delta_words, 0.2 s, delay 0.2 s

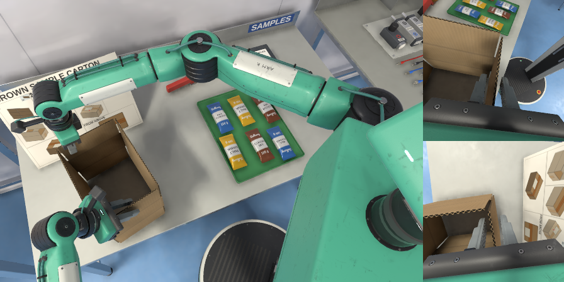R -358 793 385, -11 99 -8, -61 0 79, 26. L -160 793 204, 57 70 43, 61 0 -80, 26. Base. Camera 1051, 7 88 46, 100 -7 0

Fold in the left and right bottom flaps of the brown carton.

R right 19 up 1 away 9 tipnear 2 cw 1 tipleft 3 open 32 L left 8 up 10 away 5 tipnear 4 cw 1 tipleft 5 open 40 B500500500
